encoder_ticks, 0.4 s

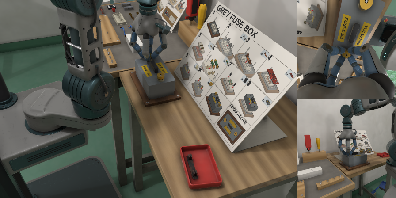R joints 42 -68 -5 112 0 73 -116, 449 18 101, 0 0 -100, -79 62 0, 19, tips 0 -19 156, 19 0 156, 0 19 156, -19 0 156. Torso joints 455. Base. Camera 29 -737 633, 37 66 -65, 87 -49 0
2528,1271,1986,3325,2051,2881,728,19,0,-19,156,19,0,156,0,19,156,-19,0,156,455,0,0,2048

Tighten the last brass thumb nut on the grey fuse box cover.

2475,1336,1956,3354,2050,2882,1337,4,0,-11,152,4,0,149,0,5,149,-4,0,148,455,0,0,2048
